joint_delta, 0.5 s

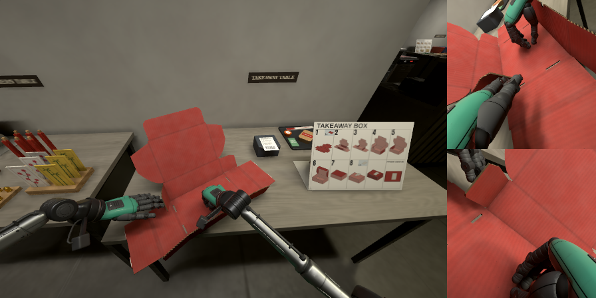R joints 15 16 -40 102 10 -55 14, 461 14 799, 13 8 -99, 85 51 15, 4, tips 15 38 124, 21 57 125, 4 57 125, -13 58 121, -27 60 110. L joints 5 68 -23 110 83 -46 -36, 399 267 825, 0 -1 -100, -60 80 -1, 29, tips 56 -104 75, 28 -143 96, 4 -153 102, -18 -145 97, -40 -124 85. Torso joints 300. Base. Head -5 35. Camera 116 -7 1367, 77 -7 -63, -9 -100 1

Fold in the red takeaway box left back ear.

R495500497484496511499520t501480503i500500500m500500501r500500500l500500500 L512466476552347502690501t500500500i499500500m500500500r500500500l500499500 B500500500
